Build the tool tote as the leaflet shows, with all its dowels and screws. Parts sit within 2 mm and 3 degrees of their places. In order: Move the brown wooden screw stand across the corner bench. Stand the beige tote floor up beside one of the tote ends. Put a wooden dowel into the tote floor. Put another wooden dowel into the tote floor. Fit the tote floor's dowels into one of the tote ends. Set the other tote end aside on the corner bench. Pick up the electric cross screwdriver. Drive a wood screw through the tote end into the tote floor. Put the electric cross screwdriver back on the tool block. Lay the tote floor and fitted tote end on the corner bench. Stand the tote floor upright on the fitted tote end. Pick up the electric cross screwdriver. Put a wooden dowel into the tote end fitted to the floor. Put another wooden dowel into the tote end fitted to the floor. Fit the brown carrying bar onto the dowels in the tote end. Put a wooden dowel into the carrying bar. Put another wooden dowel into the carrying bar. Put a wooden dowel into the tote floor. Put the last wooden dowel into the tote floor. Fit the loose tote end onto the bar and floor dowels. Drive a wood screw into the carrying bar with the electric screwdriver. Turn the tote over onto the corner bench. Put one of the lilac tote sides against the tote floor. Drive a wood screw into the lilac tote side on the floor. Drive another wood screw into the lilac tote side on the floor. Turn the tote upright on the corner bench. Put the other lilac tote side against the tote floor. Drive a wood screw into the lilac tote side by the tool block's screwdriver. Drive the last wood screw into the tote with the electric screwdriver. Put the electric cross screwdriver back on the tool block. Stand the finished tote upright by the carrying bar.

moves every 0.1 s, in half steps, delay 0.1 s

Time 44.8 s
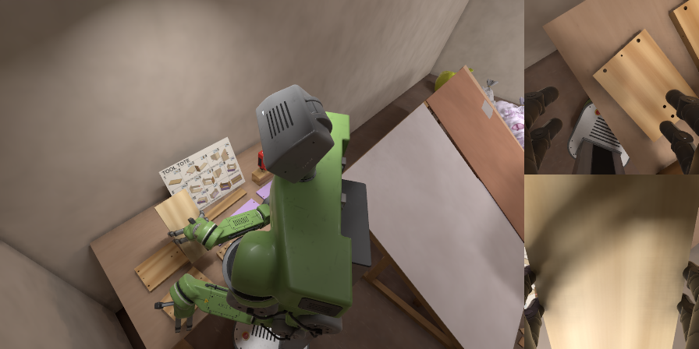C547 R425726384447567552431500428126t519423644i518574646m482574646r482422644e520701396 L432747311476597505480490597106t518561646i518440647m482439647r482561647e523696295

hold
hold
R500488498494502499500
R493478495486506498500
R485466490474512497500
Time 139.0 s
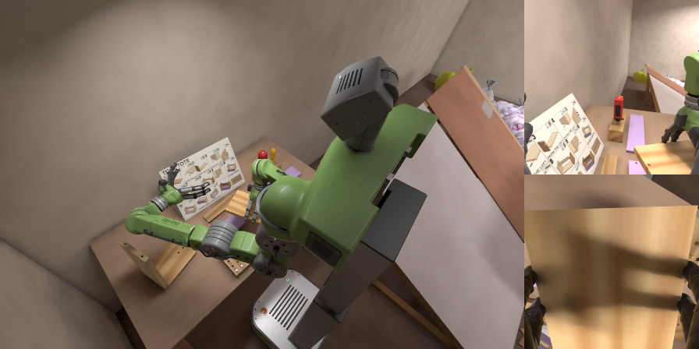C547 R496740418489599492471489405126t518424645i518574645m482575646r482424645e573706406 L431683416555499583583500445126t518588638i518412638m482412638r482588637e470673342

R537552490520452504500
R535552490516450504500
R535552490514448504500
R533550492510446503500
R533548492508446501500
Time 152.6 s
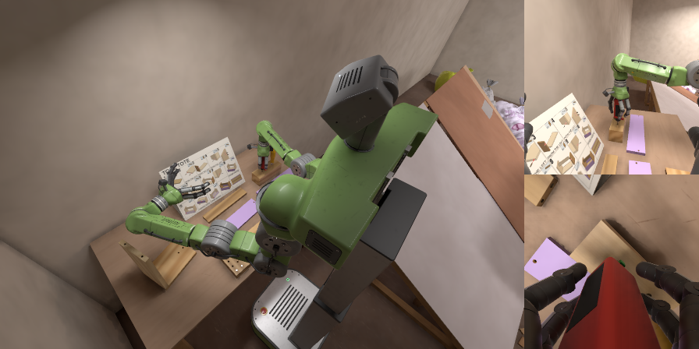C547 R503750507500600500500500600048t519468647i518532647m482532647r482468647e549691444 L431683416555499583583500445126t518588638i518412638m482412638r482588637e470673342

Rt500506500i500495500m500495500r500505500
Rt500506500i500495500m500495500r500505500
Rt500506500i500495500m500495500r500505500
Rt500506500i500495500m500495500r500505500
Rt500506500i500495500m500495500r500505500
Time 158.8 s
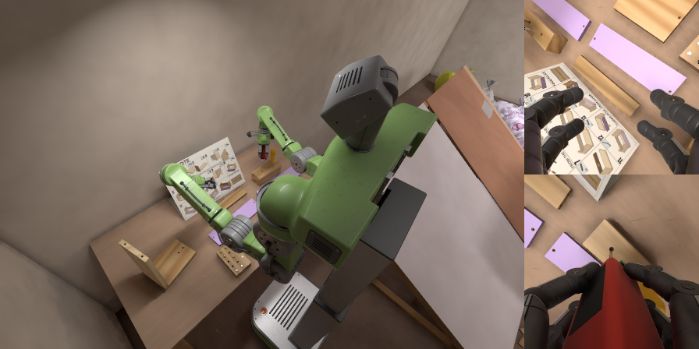C547 R503729507500600500500500600021t520483645i518519645m482516645r482484645e548683445 L443713416529590533484538409064t518544647i518464647m482463647r482535647e485679351

Ri502451463m502454466r502546465 L515528476483552540500t500494499i500510498m500510498r500489498e534510498
Ri502451463m502454466r502546465e498498502 L515528476483552540500t500499500i500501500m500501500r500499500e535522496
Ri502451463m502454466r502547465 L515528476483554538500t500497500i500504500m500503500r500496500
Ri502451463m502454466r502547465 L515528476482554536500t500498501i500496501m500496501r500504501
Ri502451463m502454466r502547465 L513526473480554534500t500498500
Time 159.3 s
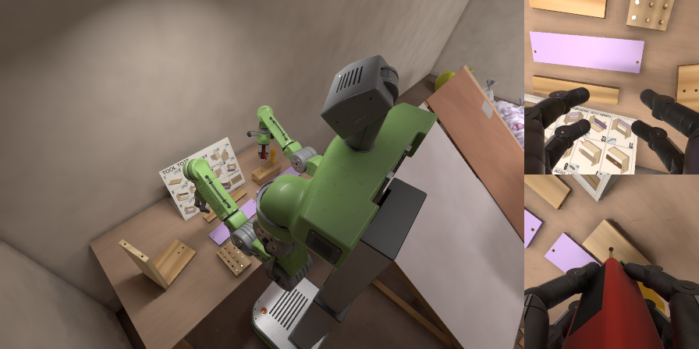C547 R503729507500600500500500600021t520483645i518519645m482516645r482484645e548683445 L446721410504599511435511425050t518535646i518470646m482470646r482530646e494684350

R500496496i502451463m502454466r502546465 L513526473480554532500
R502488486i502451463m502454466r502546465 L513526473480554532500r500502500
R503480470502498502500i502451463m502454466r502547465e506510483 L515528474478554532500e520526488
R505466444504498502500i502451463m502454466r502547465 L515528472476556531500
R506458418504496502500t497533480i502451463m502454466r502547465 L516526470476558531500
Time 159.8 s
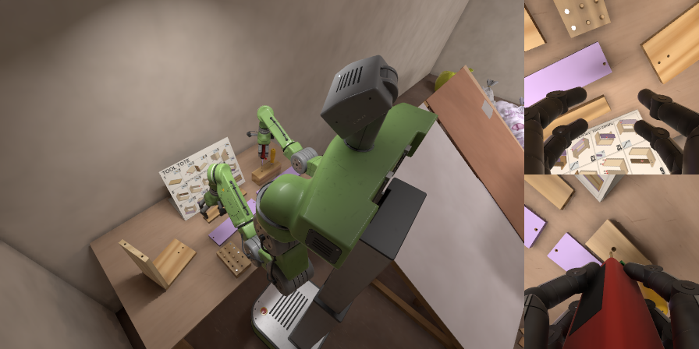C547 R503727505500600501499499600021t520483645i518519645m482516645r482484645e549684444 L448728404477597497409477466050t518533646i518467647m482467647r482533647e503695345

R508454398504496504500i502451463m502454466r502546465e535484428 L516526468474558529500
R511460387502496504500i502451463m502454466r502546465 L514526467472556529500
R512466385502494504500i502451464m502454467r502546466e548478421 L512528467470556529500
R512474385500494504500i502451464m502454467r502546466 L510528469468556529500
R509476386499494506500i502451464m502454467r502546466 L509526471468554529500
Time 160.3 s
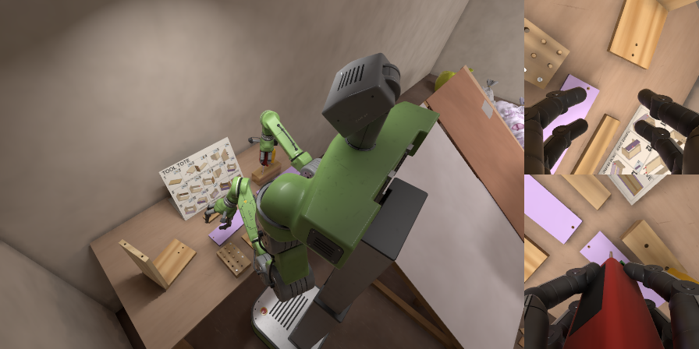C547 R505718480495600505495495600021t519482645i518519645m482516645r482484645e559682425 L451735396450586494415452521050t518533646i518467647m482467647r482533647e513702332

R509482386499494506500i502451463m503454467r502546466e552502438 L510526469470552529500
R510488384500494504500t498533481i502451463m503454467r503546466 L512524469468552529500
R510494382498496504500i502451463m503454467r503546466 L510524467466552528500
R510496384497494506500i502451463m503454467r503546466 L510522467466552528500
R512504385497494506500i503451463m503454467r503546466 L510526463464552528500
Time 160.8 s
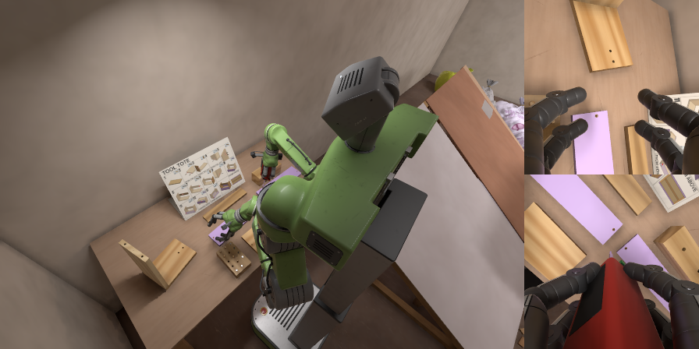C547 R507714451490599506491493599021t520483645i518519645m482516645r482484645e573682408 L453741389429570501450449570050t518533646i518467647m482467647r482533647e518706315

R511516387497494506500i503451463m503454467r503546466 L510524463464550530500
R511530389495494505500i503451463m503454467r503546466 L510524463464550530500
R510542400495496505500t497533481i503451463m503454467r503546466 L509524459462550532500
R508548418495496505500i503451463m503454467r503546466 L508524453462548532500
R505544442i503451463m503454467r503546466 L506522450464544530500
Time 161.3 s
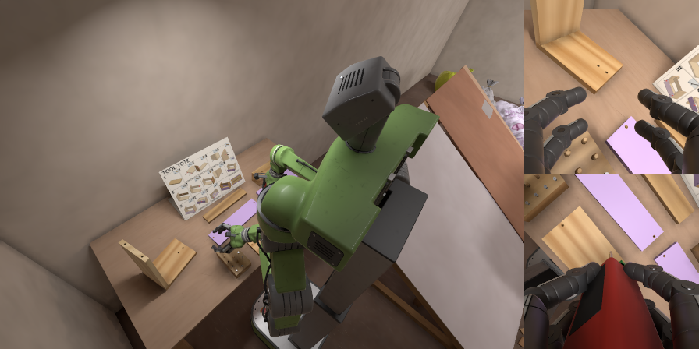C547 R510719423484599505487493599021t520483645i518519645m482516645r482484645e590684402 L455747380416552516500470596050t518533646i518467647m482467647r482533647e519702295

R504532464i503451463m503454467r503546466 L504518450468540529500
R502516484i503451463m503454467r503546466 L503512460475530521500
Ri503451463m503454467r503546466e494538501 L501508472484520514500
R502500500i503451463m503454467r503546466 L501504488493510507500
Ri503451463m503454467r503546466
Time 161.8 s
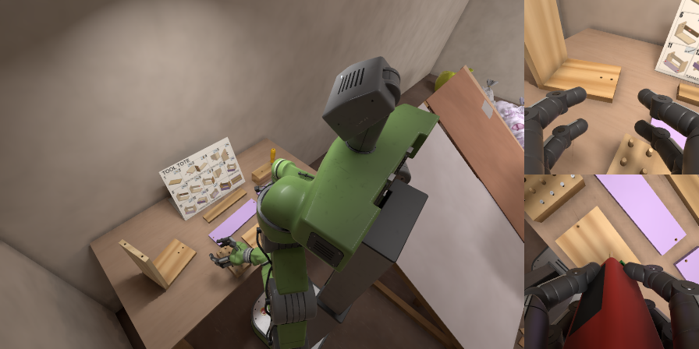C547 R510727414483598503485494599021t520483645i518519645m482516645r482484645e594687403 L456751370414540531533499594050t518533646i518467647m482467647r482533647e522695281

Ri503451463m503454467r503546466 L500500500
Ri503451463m503454467r503546466 Le500508498
Ri503451463m503454467r503546466e490536501 Le498504498
Ri503451463m503454467r503546466
Ri503451463m503454467r503546466
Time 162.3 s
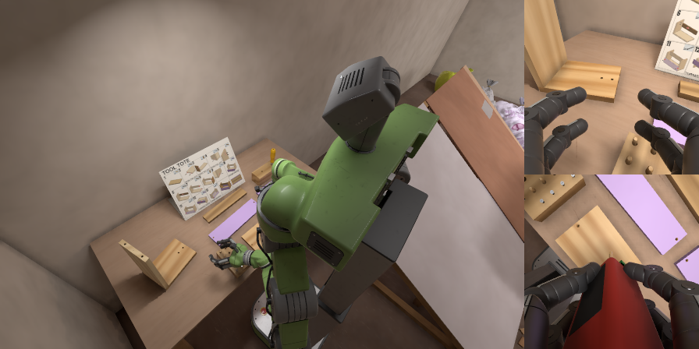C547 R511727414483598503485495599021t520483645i518519645m482516645r482484645e594689403 L456751369414539532534500594050t518533646i518467647m482467647r482533647e523695280

Ri503451463m503454467r503546466
Ri503451463m503454467r503546466
Ri503451463m503454467r503546466
Ri503451463m503454467r503546466 L498500500
R498498502i503451463m503454467r503546466 L496500502
Ri503451462m503454466r503546465
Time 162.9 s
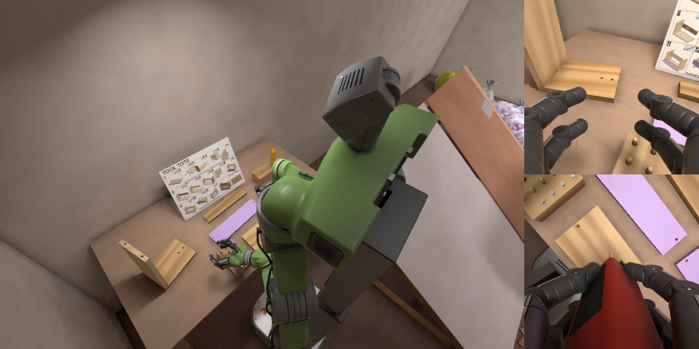C547 R511727414483598503485495599021t520483645i518519645m482516645r482484645e593691403 L456751369414539532534500594050t518533646i518467647m482467647r482533647e523695280

Ri503451462m503454467r503546466
Ri503451462m503454467r503546466
Ri503451462m503454467r503546466
Ri503451462m504454466r503546465 B500502499
Ri503451462m504454467r503546466 B499509497
Ri503451462m504454467r504546466 B498520493
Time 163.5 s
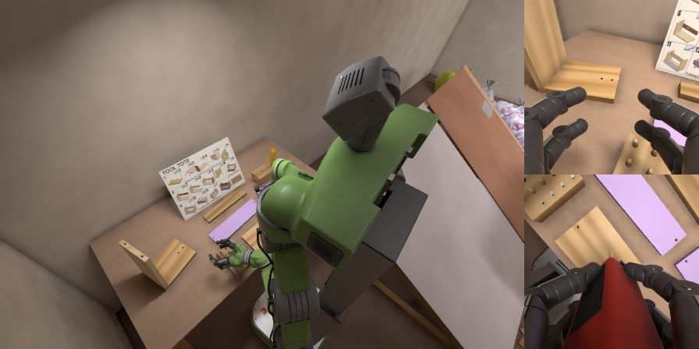C547 R510727415483598503485495599021t520483645i518519645m482516645r482484645e593691403 L455751369414539532534500594050t518533646i518467647m482467647r482533647e524695281

Ri503451462m504454467r504546466 B497531489
Ri503451462m504454467r504546466 B497540485
Ri503451462m504454467r504546466 B496548483
Ri503451462m504454467r504546466 B496555480
Ri503451462m504454467r504546465 L498500498500500500500 B495559479
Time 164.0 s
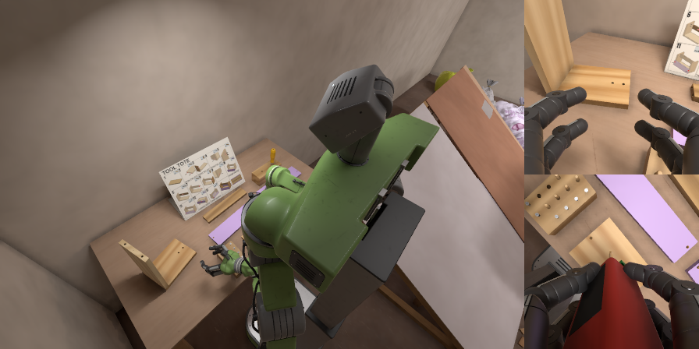C547 R503727403483598503489495599021t520483645i518519645m482516645r482484645e585691388 L447751360415539535538500592050t518533646i518467647m482467647r482533647e512695269

Ri504451462m504454467r504546465 B495561478
Ri504451462m504454467r504546465 B495561478
Ri504451462m504454467r504546465 B496560478
Ri504451462m504454467r504546465 B496557479
Ri504451462m504454467r504546466 B496551481
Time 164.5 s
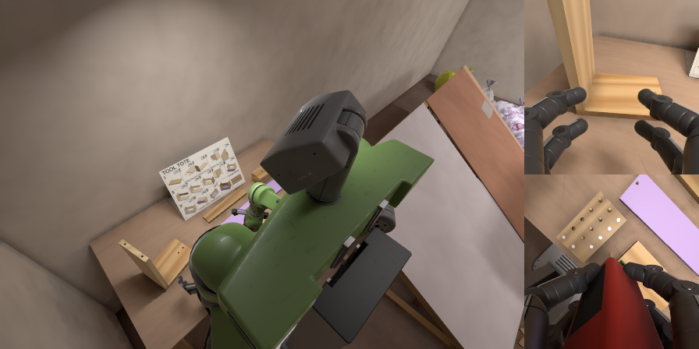C547 R488727382483598505497495600021t520483645i518519645m482516645r482484645e569691361 L429751343418539542545500589050t518533646i518467647m482467647r482533647e486695248

Ri504451462m504454467r504546466 B496544484
Ri504451462m504454467r504546466 B497535487
Ri504451462m504454467r504546466 B498525491
Ri504451462m504454467r504546466 B499514495
Ri504451462m504454467r504546466
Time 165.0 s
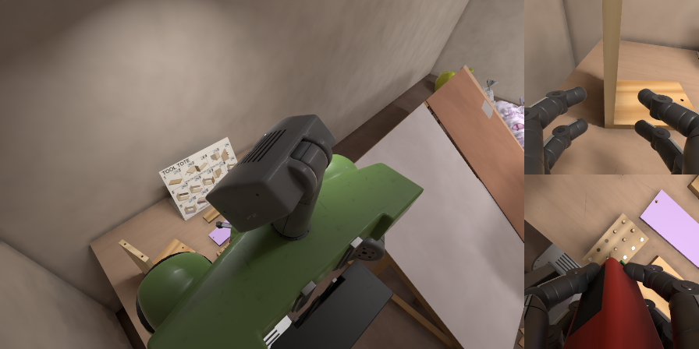C547 R477727368484598506503494600021t520483645i518519645m482516645r482484645e557691343 L415751333420539546550500587050t518533646i518467647m482467647r482533647e467695235

Ri504451462m504454467r504546466
Ri504451462m504454467r504546466
Ri504451462m504454467r504546466
Ri504451462m504454467r504546466
Ri504451462m504454467r504546466
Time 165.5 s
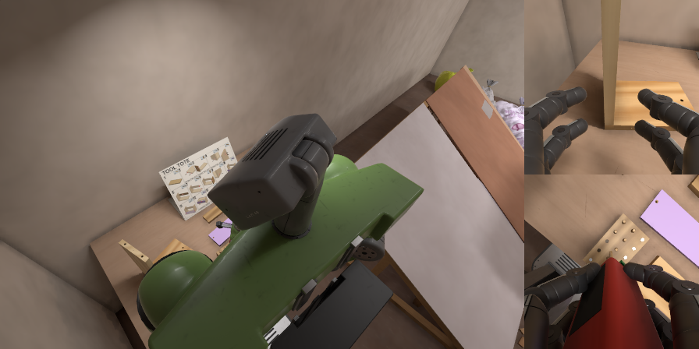C547 R477727369483598506503495600021t520483645i518519645m482516645r482484645e556691343 L415751334420539546550500586050t518533646i518467647m482467647r482533647e467695234

Ri504450462m504454467r504546466
Ri504450462m504454467r504546466
Ri504450462m504454467r504546466
R504498502i504451462m504454467r504546466
Ri504450462m504454467r504546466
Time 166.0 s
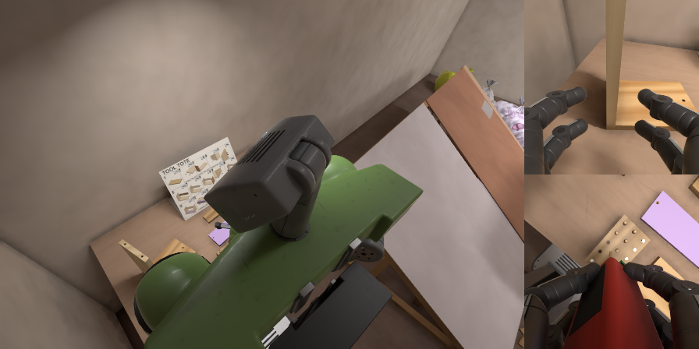C547 R477727368483598506503495600021t520483645i518519645m482516645r482484645e556691343 L415751333420539546550500586050t518533646i518467647m482467647r482533647e467695234

R504506498498496496500t496533482i504450462m504454467r504546466
R506516497497492492500i504450462m505454467r504546466
R511530495496486483500i504450462m505454467r504546466
R515540494494482479500i504451461m505454467r504546465
R515538494494484481500i504451461m505454467r504546465
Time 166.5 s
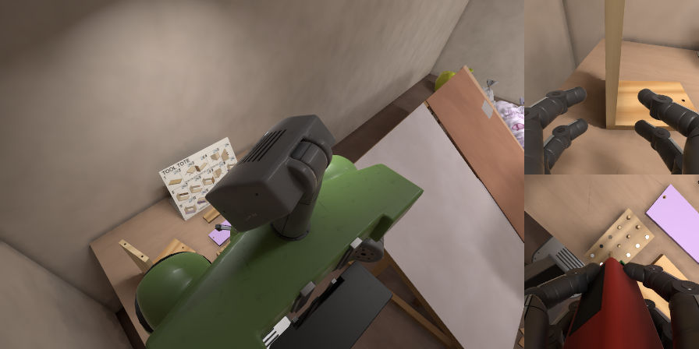C547 R478730368489599503497497600021t519482645i518519645m482516645r482484645e555691343 L415751333420539546550500586050t518533646i518467647m482467647r482533647e467695234

R513526495496488485500i504451461m505454467r504546465
R508512499i504451461m505454467r505547465
Ri504451461m505454467r505547465
Ri504451461m505454467r505547465
Ri504451461m505454467r505547465
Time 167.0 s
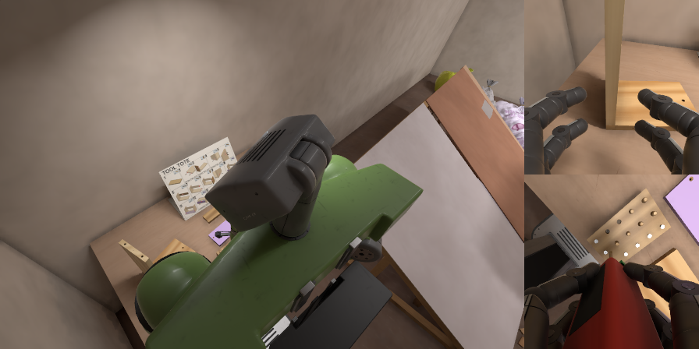C547 R481737367500600500488500599021t519482645i518519645m482516645r482484645e552691344 L415751333420539546550500586050t518533646i518467647m482467647r482533647e467695234

R500498498i504451461m505454467r505547465
R501500494500500498500i504451461m505454467r505547465
R501504490i504451461m505454467r505547465
R504506486502500496500i504451461m505454467r505547465
R504506484i504451461m505454467r505547465
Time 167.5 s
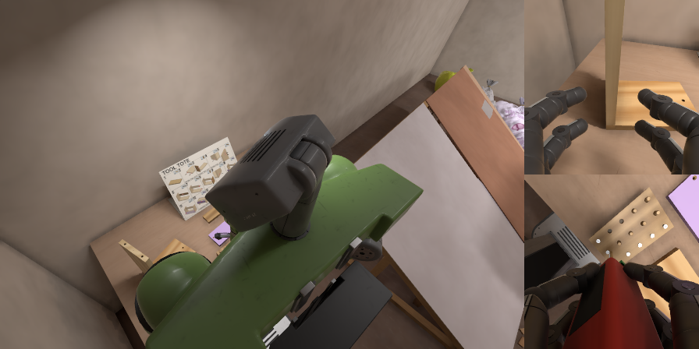C547 R481738365501600500488500599021t519482645i518519645m482516645r482484645e553691344 L415751333420539546550500586050t518533646i518467647m482467647r482533647e467695234

Ri504451461m505454467r505547465
Ri504451461m505454467r505547465
Ri504451461m505454467r505547465
Ri504451461m505454467r505547465
Ri504451461m505454467r505547465
R502502500i504451461m505454467r505547465
R502508500i504451461m505454467r505547465
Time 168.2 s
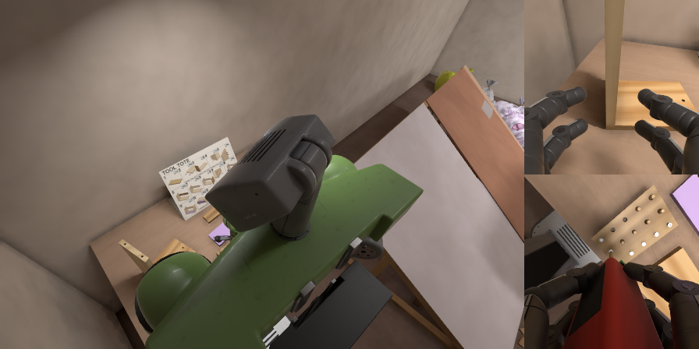C547 R481738364502600501488499599021t519482645i518519645m482516645r482484645e553691344 L415751333420539546550500586050t518533646i518467647m482467647r482533647e467695234

R502512500i504451461m505454467r505547465
R502510500i504451461m505454467r505547465
Ri504451461m505454467r505547465
Ri505451461m505454467r505547465
R500502500i505451461m505454467r505547465
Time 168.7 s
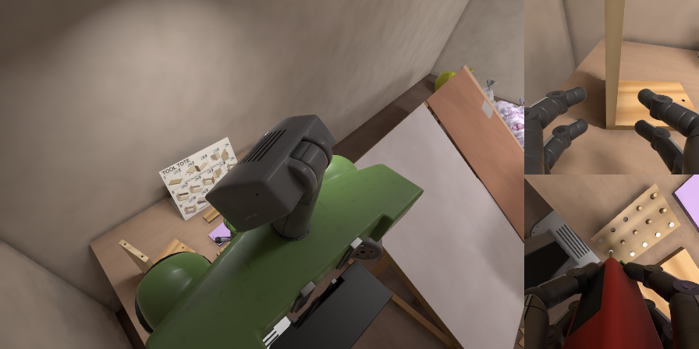C547 R482741364502600501488499599021t519482645i518519645m482516645r482484645e554692344 L415751333420539546550500586050t518533646i518467647m482467647r482533647e467695234

Ri505451461m505454467r505547465
Ri505451461m505454467r505547465
Ri505451461m505454467r505547465
Ri505451461m505454467r505547465
R502488500i505451461m505454467r505547465
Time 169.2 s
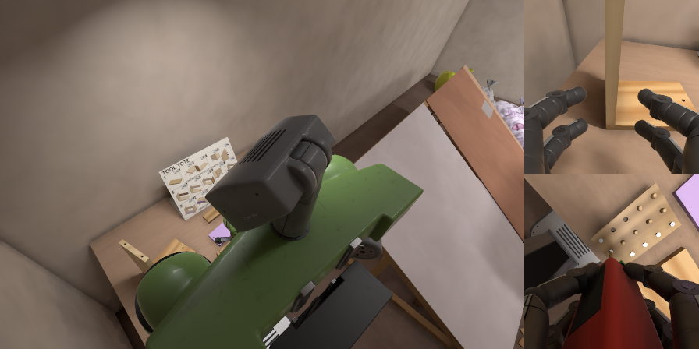C547 R482741364502600501488499599021t519482645i518519645m482516645r482484645e554692344 L415751333420539546550500586050t518533646i518467647m482467647r482533647e467695234

R502478500i505451461m505454467r505547465
R500466500i505451461m505454467r505547465
R500460500i505451461m505454467r505547465
R500454500i505451461m505454467r505547465
R500452502i505451461m505454467r505547465
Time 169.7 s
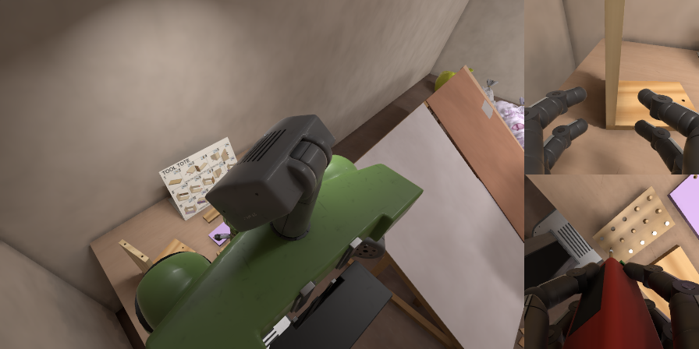C547 R482735364502600501488499599021t519482645i518519645m482516645r482484645e553689344 L415751333420539546550500586050t518533646i518467647m482467647r482533647e467695234

R500454502i505451461m505454467r505547465e490480501
R500458500i505451461m505454467r505547465e490488503
R500472500i505451461m505454467r505547465e494492501
Ri505451461m505454467r505547465e496494500
Ri505451461m505454467r505547465
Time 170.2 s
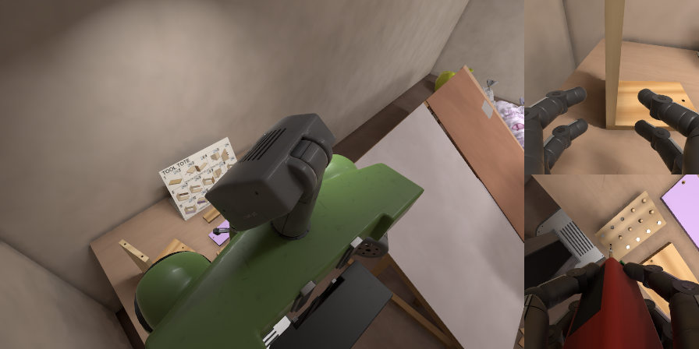C547 R482724364502600501488499599021t519482645i518519645m482516645r482484645e552685345 L415751333420539546550500586050t518533646i518467647m482467647r482533647e467694234

Ri505451461m505454467r505547465
Ri505451461m505454467r505547465
Ri505451461m505454467r505547465
Ri505451461m505454467r505547465
Ri505451461m505454467r505547465
Ri505451461m505454467r505547465
R502498500i505451461m505454467r505547465
Ri505451461m505454467r505547465
Ri505451461m505454467r505547465
Ri505451461m505454467r505547465 L500502500502500502500
Ri505451461m505454467r505547465 L498504502503500506500
Ri505451461m505454467r505547465 L496508504508500515500
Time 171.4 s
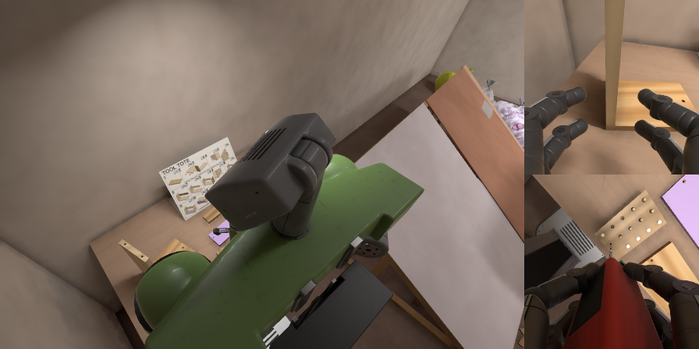C547 R482725364502600501488499599021t519482645i518519645m482516645r482484645e552685345 L415751333420538547550500586050t518533646i518467647m482467647r482533647e467695234

Ri505451461m505454468r505547465 L491514507515500526500
Ri505451461m505454468r505547465 L489520509518500532500
Ri505451461m506454468r505547465 L487522511520500537500
Ri505450460m506454467r505547465 L489518511518500532500
Ri505450460m506454467r505547465 L495512509513500524500
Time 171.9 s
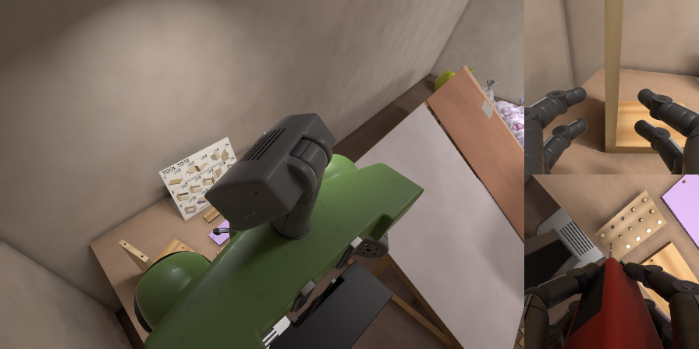C547 R482725364502600501488499599021t519482645i518519645m482516645r482484645e552685345 L412754335414514550550501587050t518533646i518467647m482467647r482533647e464701241

Ri505451460m506454467r505547465 L498508504509500513500
Ri505451460m506454467r505547465 L500504500
Ri505451461m506454468r505547465
R500498498i505451461m506454468r505547465
Ri505450460m506454467r505547465
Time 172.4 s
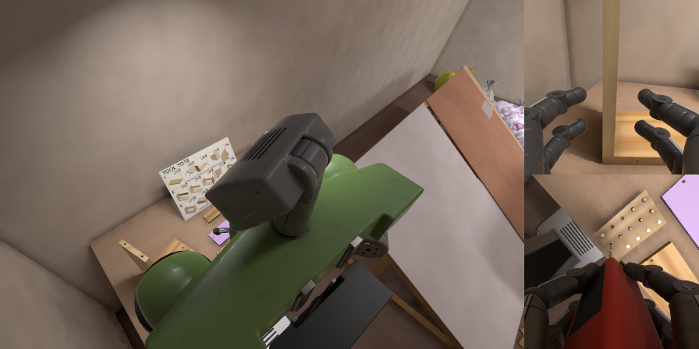C547 R482725364502600501488499599021t519482645i518519645m482516645r482484645e552685345 L411756336414500550550500586050t518533646i518467647m482467647r482533647e465705247

Ri505450460m506454467r505547465 L496500504
R502498500i505450460m506454467r505547465 L487500507
Ri505451460m506454467r505547465 L476498515
Ri505451460m506454467r505547465 L461498522500498500500
Ri505451460m506454467r505547465 L448500528
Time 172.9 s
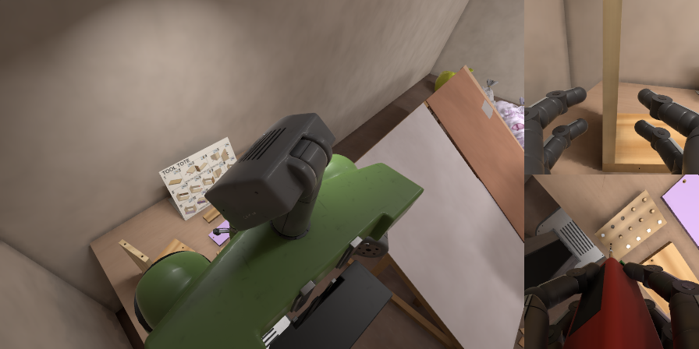C547 R482725364502600501488499599021t519482645i518519645m482516645r482484645e552685345 L407756338413500550550500587050t518533646i518467647m482467647r482533647e470705249

Ri505450460m506454467r505547465 L444500530
Ri505450460m506454467r505547465 L446502528
Ri505451460m506454467r505547465 L451500526
Ri505451460m506454467r506547465 L459500519
Ri505450460m506454467r506547465 L472498513
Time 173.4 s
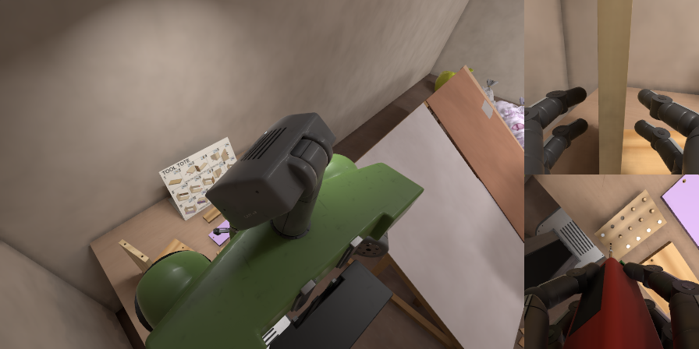C547 R482725364502600501488499599021t519482645i518519645m482516645r482484645e552685345 L395756345413500549549500587050t518533646i518467647m482467647r482533647e478709261

Ri505450460m506454467r506547465 L485500506
Ri505450460m506454467r506547465
Ri505450460m506454467r506547464
Ri505450460m506454467r506547464
Ri505450460m506454467r506547465
Ri505450460m506454467r506547465 Lt500495500i500505500m500505500r500495500
Ri505450460m506454467r506547465
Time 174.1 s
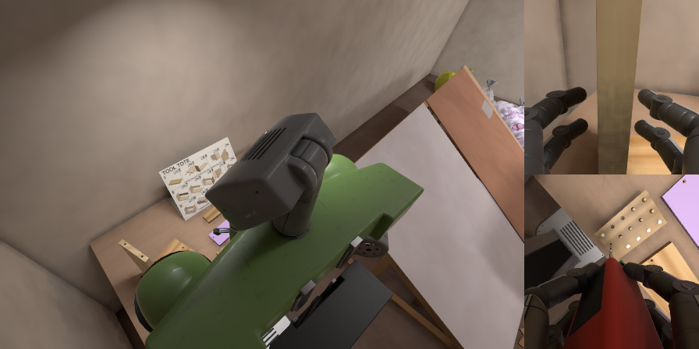C547 R482725364502600501488499599021t519482645i518519645m482516645r482484645e552685345 L391756347413500549549500587050t518533646i518467647m482467647r482533647e478710264

Ri505450460m506454467r506547464 Lt500495500i500505500m500505500r500495500
Ri505450460m506454467r506547464 Lt500495500i500505500m500505500r500495500
Ri505450460m506454467r506547465 Lt500495500i500505500m500505500r500495500
Ri505450460m506454467r506547465 Lt500495500i500505500m500505500r500495500
Ri505450460m506454467r506547465 Lt500495500i500505500m500505500r500495500
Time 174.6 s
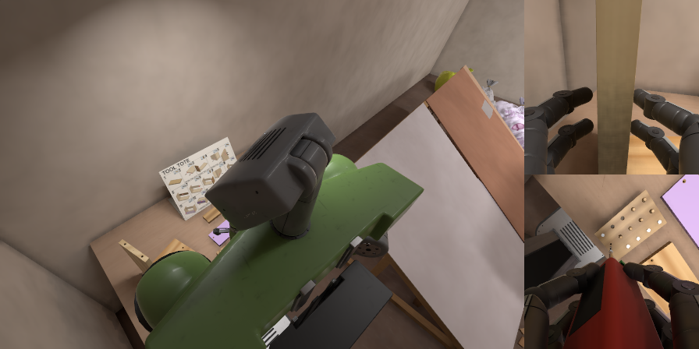C547 R482725364502600501488499599021t519482645i518519645m482516645r482484645e552685345 L391756347413500549549500587035t518525646i518474647m482474647r482526647e478710264

Ri505450460m506455467r506547465 Lt500495500i500505500m500505500r500495500
Ri505450460m506455467r506547465 Lt500495500i500505500m500505500r500495500
Ri505450460m506455467r506547465 Lt500495500i500505500m500505500r500495500
Ri505450460m506454467r506547465 Lt500495500i500505500m500505500r500495500
Ri505450460m506454467r506547465 Lt500495500i500505500m500505500r500495500
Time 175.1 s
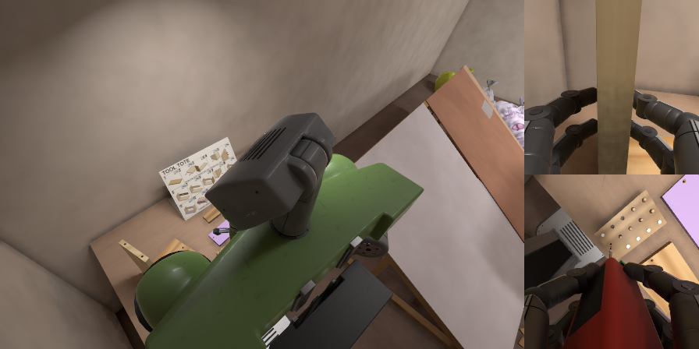C547 R482725364502600501488499599021t519482645i518519645m482516645r482484645e552685345 L391756347413500549549500587021t518518646i518481647m482481647r482519647e478710264

Ri505450460m506455467r506547465 Lt500501500i500505500m500505500r500495500
Ri505450460m506455467r506547465 Lt500501500i500505500m500506500r500498500
Ri505450460m506455467r506547465 Lt500486494i500518492m500518492r500482492
Ri505450460m506455468r506547465 Lt500471485i500537477m500537477r500463477
Ri505450460m506455468r506547465 Lt500461475i500548460m500549460r500450460
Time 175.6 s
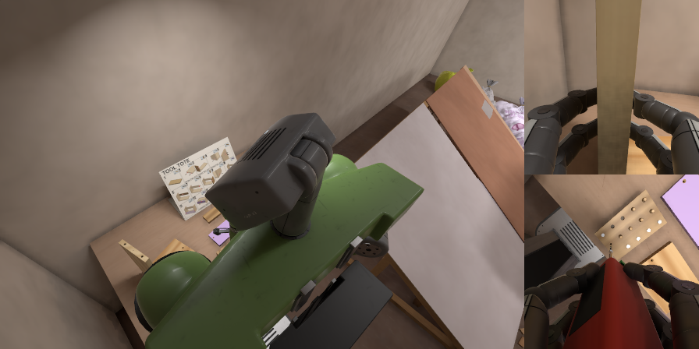C547 R482725364502600501488499599021t519482645i518519645m482516645r482484645e552685345 L391756347413500549549500587013t518515646i518487647m482487647r482515647e478710264

Ri505450460m506455468r506547465
Ri505450460m506454468r506547465 Lt500464476i500547462m500547461r500452462
Ri505450460m506454468r506547465 Lr500452463
Ri505450460m506455468r506547465
Ri505450460m506455468r506547465
Ri505450460m506455468r506547465
Ri505450460m506455468r506547465 L502498498
Ri505450460m506455468r506547465 L502492498
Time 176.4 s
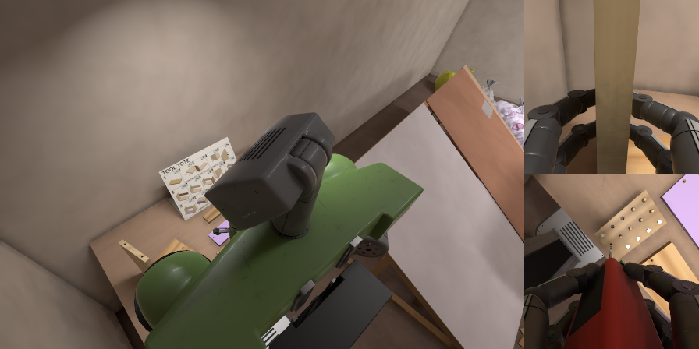C547 R482725364502600501488499599021t519482645i518519645m482516645r482484645e552685345 L391756347413500549549500587011t518514646i518487646m482487646r482514646e478710264

Ri505450460m506455468r506547465 L502486498
Ri505450460m506455468r506547465 L500474500
Ri505450460m506455468r506547465 L500466500
Ri505450460m506455468r506547465 L502468500
Ri505450460m506455468r506547465 L504476500
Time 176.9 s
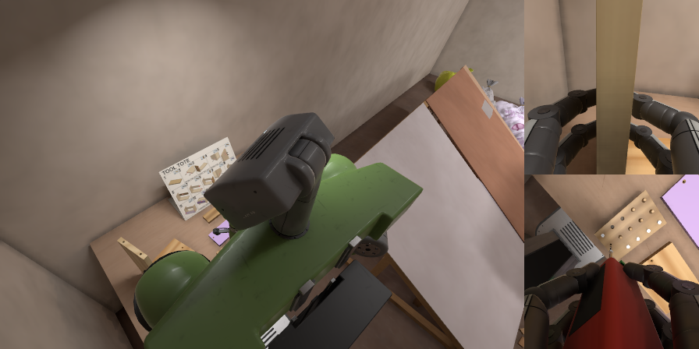C547 R481725364502600501488499599021t519482645i518519645m482516645r482484645e552685345 L390752347413501549549501587011t518514646i518487646m482487646r482514646e479709262

Ri505450460m506455468r506547465
Ri506450460m506455468r506547465
Ri506450460m506455468r506547465
Ri506450460m506455468r506547465
Ri506450460m506455468r506547465
Ri506450460m506455468r506547465
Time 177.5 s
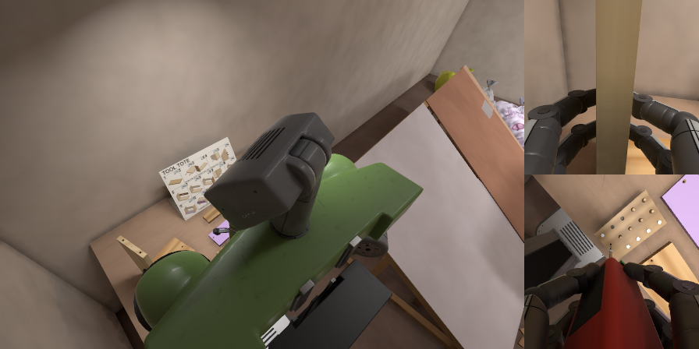C547 R482725364502600501488499599021t519482645i518519645m482516645r482484645e552685345 L391751347413501549549501587011t518514646i518487646m482487646r482514646e480708261

Ri506450460m506455468r506547465 L502496498
Ri506450460m506455468r506547465 L502496498504500500500
Ri506450460m506455468r506547465 L502494498508500499500
Ri506450460m506455468r506547465 L502488500513500493500
Ri506450460m506455468r506547465 L500482500524500487500
Ri506450460m506455468r506547465 L502480500537500480500
Ri506450460m506455468r506547465 L502488498547500475500
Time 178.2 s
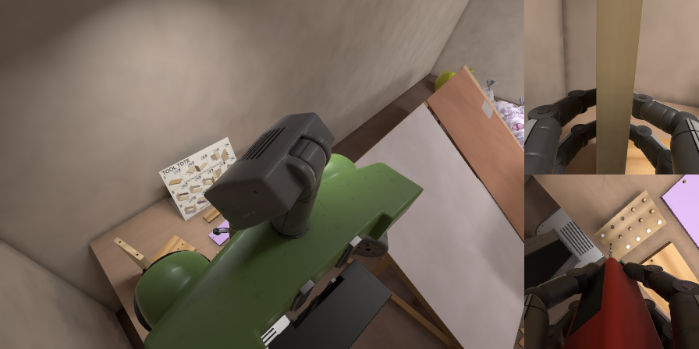C547 R482725364502600501488499599021t519482645i518519645m482516645r482484645e552685345 L390749347413501549549491587011t518514646i518487646m482487646r482513646e480708261

Ri506450460m506455468r506547465 L504496498552500472500m500547462r500453464
Ri506450460m507455468r506547465 L502508498554500470500
Ri506450460m507455468r506547465 L502520498554500470500
Ri506450460m507455468r506547465 L500530498554500470500
Ri506450459m507455467r506547464 L500534500554500470500
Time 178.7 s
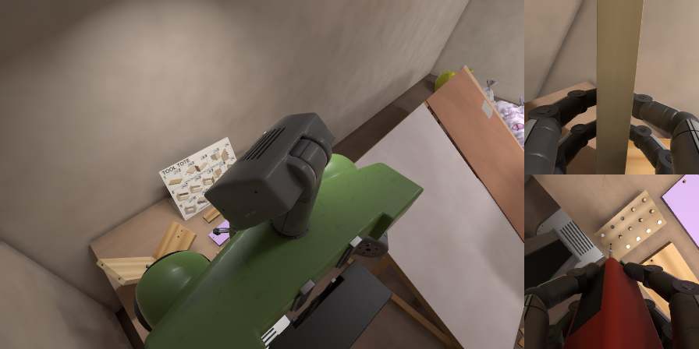C547 R482725364502600501488499599021t519482645i518519645m482516645r482484645e552685345 L391750347413500550541444572011t518514646i518487646m482486646r482513645e480708261

Ri506450459m507455467r506547464 L500538500554500470500
Ri506450460m507455468r506547465 L502544500554500470500
Ri506450460m507455468r506547465 L502548498554500470500
Ri506450460m507455468r506547465 L502550498554500468500
Ri506450459m507455467r506547464 L502546498554500468500
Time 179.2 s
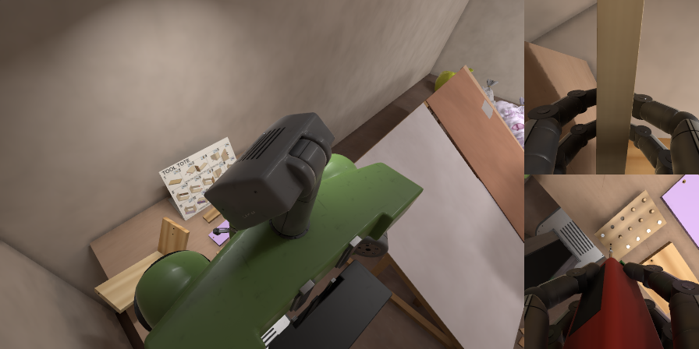C547 R482725364502600501488499599021t519482645i518519645m482516645r482484645e552685345 L390762347413500550521410537011t518514645i518487646m482486646r482513645e477711267

Ri506450459m507455467r506547464 L502534498552500470500
Ri506450459m507455467r506547464 L502506498552500470500
Ri506450459m507455467r506547464 L502474498552500470500
Ri506450459m507455467r506547464 L502442498552500472500
Ri506450459m507455467r506547464 L502420498550500472500
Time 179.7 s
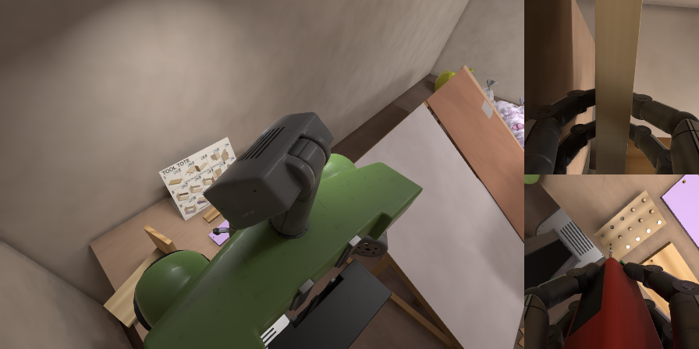C547 R481725364502600501488499599021t519482645i518519645m482516645r482484645e552685345 L390767346413501550494401492011t518513645i518487646m482486646r482513645e475712270

Ri506450459m507455467r506547464 L500410498552500472500
Ri506450459m507455467r506547464 L502412498554500472500
Ri506450459m507455467r506547464 L502418500554498472500m500548461r500454465
Ri506450459m507455467r506547464 L504424500552500472500
Ri506450459m507455467r506547464 L504432500552500472500
